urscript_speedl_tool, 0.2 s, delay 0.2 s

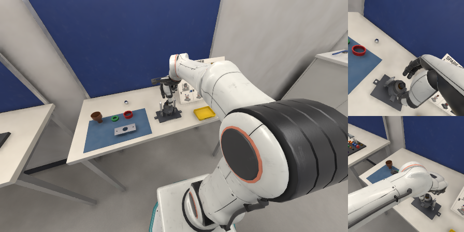R -40 451 588, 0 100 0, -35 0 94, 64, tips 21 24 176, 34 109 178, 9 109 177, -14 57 94, -30 56 85. Camera 592, 0 72 70, 100 0 0

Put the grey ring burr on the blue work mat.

speedl(in_tool([0.000, 0.003, 0.049, 0.00, 0.00, 0.00]), a=5)
rq_move(134)
set_thumb([0.000, 0.000, 0.000])
set_index([0.000, 0.000, 0.000])
set_middle([0.000, 0.000, 0.000])
set_ring([0.000, 0.000, 0.000])
set_little([0.000, 0.000, 0.000])
